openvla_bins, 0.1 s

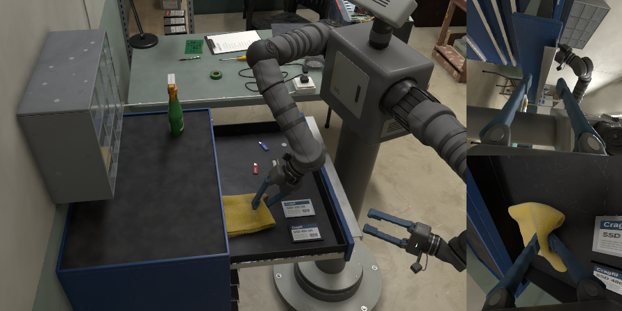R 81 161 1419, -57 65 50, 81 37 46, 9. L 419 202 1344, -88 -32 35, 0 -74 -67, 56. Camera 1116, 0 -74 -67

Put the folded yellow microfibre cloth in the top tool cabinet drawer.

129 128 129 128 128 128 11 128 128 128 128 128 128 116
